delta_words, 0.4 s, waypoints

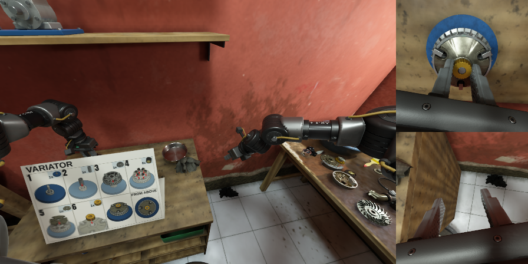R 171 519 453, -26 87 43, 86 0 51, 55. L -559 545 458, 0 100 0, -100 0 -3, 26. Base. Camera 622, 0 63 78, 100 0 0

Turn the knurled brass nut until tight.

R right 0 tipaway 0 L right 1 cw 22 close 26 B500500499
